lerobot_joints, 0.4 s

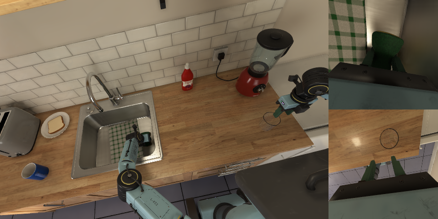R joints 111 51 -85 109 -71 105 -119, 396 -236 1129, 1 0 -100, 0 -100 0, 44. L joints 80 49 -117 56 118 -42 -8, 562 439 772, 28 -18 -94, -9 -98 16, 43. Torso joints 271. Camera 145 257 1773, 53 1 -85, -18 -98 -13
{"right_j1.pos": 110.6, "right_j2.pos": 51.1, "right_j3.pos": -85.4, "right_j4.pos": 108.7, "right_j5.pos": -71.1, "right_j6.pos": 104.8, "right_j7.pos": -119.5, "right_grip.pos": 40, "left_j1.pos": 80.4, "left_j2.pos": 49.3, "left_j3.pos": -116.7, "left_j4.pos": 56.2, "left_j5.pos": 118.3, "left_j6.pos": -42.0, "left_j7.pos": -8.2, "left_grip.pos": 39, "t1.pos": 270.5}

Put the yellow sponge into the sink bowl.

{"right_j1.pos": 110.6, "right_j2.pos": 51.1, "right_j3.pos": -85.4, "right_j4.pos": 108.6, "right_j5.pos": -71.1, "right_j6.pos": 104.8, "right_j7.pos": -119.5, "right_grip.pos": 40, "left_j1.pos": 79.6, "left_j2.pos": 48.9, "left_j3.pos": -116.3, "left_j4.pos": 55.4, "left_j5.pos": 118.5, "left_j6.pos": -41.8, "left_j7.pos": -8.8, "left_grip.pos": 37, "t1.pos": 270.5}
